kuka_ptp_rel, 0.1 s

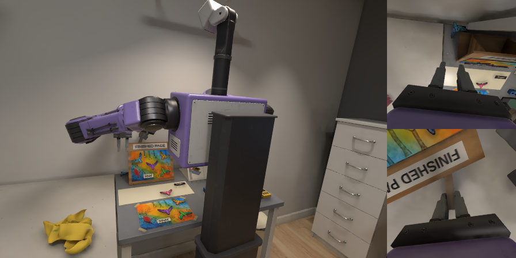R joints 104 -15 59 69 -103 -60 132, 609 172 253, 74 16 -65, 4 96 29, 19. L joints 58 54 121 96 -68 -118 -112, 527 296 196, 0 0 -100, -12 -99 0, 30. Torso joints 835. Base. Camera -559 398 560, 88 -44 -21, -43 -90 8

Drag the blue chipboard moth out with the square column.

R: PTP_REL {A1 -0.28, A2 0.35, A3 -0.14, A4 0.52, A5 -1.50, A6 0.77, A7 1.68}
R: GRIP(0.3)
L: PTP_REL {A1 -0.03, A2 0.10, A3 0.02, A4 0.15, A5 0.02, A6 0.02, A7 0.04}
